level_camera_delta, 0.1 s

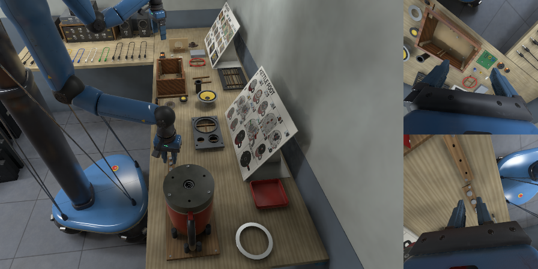R -126 776 642, 0 100 1, -99 -1 13, 27. L -227 570 1338, 0 100 0, -52 0 86, 94. Base. Camera 841, 0 70 71, 100 0 0

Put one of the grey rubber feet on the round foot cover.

R502513492499501499500 L500500500 B500500500
